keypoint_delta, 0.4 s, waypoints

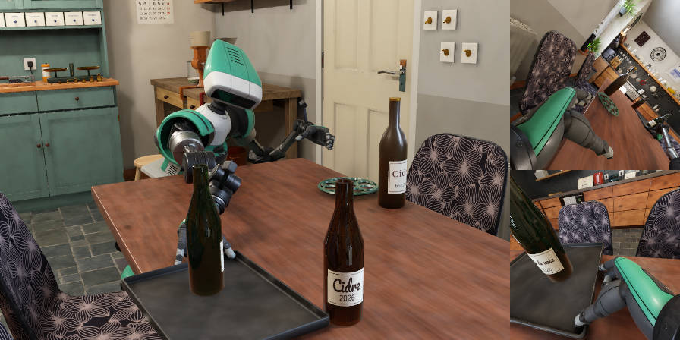R -121 471 1072, 28 69 -67, -92 -1 -39, 72, tips 20 -11 124, 13 109 122, 6 43 74, -10 40 66, -21 39 59. L 203 397 1959, -38 13 -92, -92 3 39, 96, tips 15 12 123, 21 -106 124, 4 -106 125, -13 -107 122, -28 -104 102. Camera 1238, -1 25 97, 100 3 0

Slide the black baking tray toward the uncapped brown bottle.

R501503492501503509515499501t480496496i512495502m500500500r500500500l500500499 L501501499499499501499499500
